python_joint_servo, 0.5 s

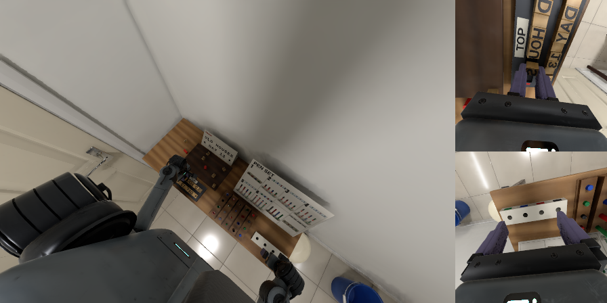R joints -46 -6 2 125 13 -78 -18, 159 -260 139, 0 0 -100, 0 100 0, 94. L joints -25 -5 24 97 -9 -82 75, 196 361 43, -17 0 -99, -99 1 17, 21. Torso joints 664. Base. Head 37 69. Camera 205 34 971, 29 22 -93, 60 -80 0
right.servo_j([-0.811, -0.107, 0.039, 2.182, 0.220, -1.361, -0.320])
right.gripper.move(0.094)
left.servo_j([-0.429, -0.090, 0.411, 1.697, -0.165, -1.424, 1.301])
left.gripper.move(0.021)
torso.move(0.664)
base.move(0.000, 0.000, 0.000)
head.move(0.646, 1.201)

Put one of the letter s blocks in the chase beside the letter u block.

right.servo_j([-0.811, -0.107, 0.038, 2.182, 0.221, -1.361, -0.320])
left.servo_j([-0.430, -0.081, 0.382, 1.676, -0.149, -1.406, 1.315])
left.gripper.move(0.013)
head.move(0.645, 1.201)
